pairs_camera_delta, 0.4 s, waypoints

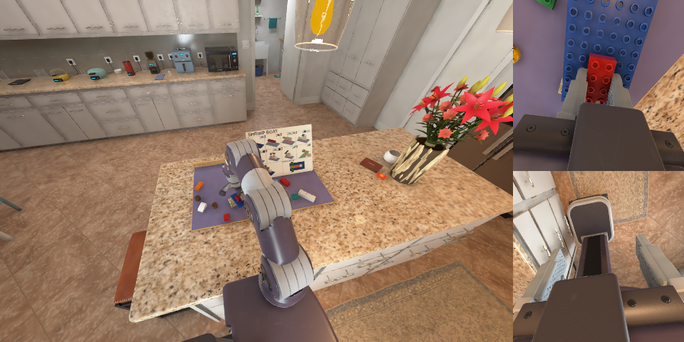R 406 442 297, 0 71 70, 24 68 -69, 94. L -79 131 922, 14 63 77, 57 58 -58, 31. Base. Head 76 45. Camera 1743, 0 -71 -70

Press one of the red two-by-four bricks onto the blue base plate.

R: position x=+0 y=+0 z=+0 rotation rx=+0.0 ry=-0.1 rz=+0.1 | L: position x=+51 y=+33 z=-1 rotation rx=+0.0 ry=+14.5 rz=+14.0 grip=-10 | base forward=+0 left=+0 turn_left=+0.0
